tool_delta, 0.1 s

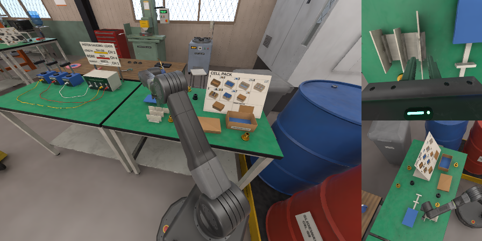R -158 521 739, 0 100 0, 20 0 98, 24. Base. Camera 602, 0 68 73, 100 0 0

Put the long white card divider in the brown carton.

R501497515500500501500
